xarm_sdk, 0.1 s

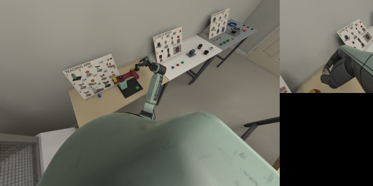R 617 -396 244, 68 44 -58, 55 -84 0, 5, tips 20 41 148, 21 76 150, 8 54 76, -13 52 67. Base. Head -34 60. Camera 85 -38 830, 41 -28 -87, -56 -83 0
arm.set_servo_cartesian([616.6, -395.8, 243.6, 179.7, -54.7, 33.3])
arm.set_gripper_position(40)
arm.move_thumb(19.8, 40.7, 148.1)
arm.move_index(21.3, 76.1, 149.7)
arm.move_middle(8.2, 54.3, 75.9)
arm.move_ring(-13.4, 52.1, 67.4)
base.move(0.0, 0.0, 0.0)
head.move(-34.1, 60.1)

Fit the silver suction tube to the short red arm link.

arm.set_servo_cartesian([575.4, -377.3, 263.6, 180.0, -55.1, 35.6])
arm.set_gripper_position(0)
arm.move_thumb(20.7, 53.3, 143.7)
arm.move_index(22.7, 64.2, 145.9)
arm.move_middle(8.2, 53.5, 76.5)
arm.move_ring(-13.4, 52.2, 67.4)
head.move(-33.9, 60.1)
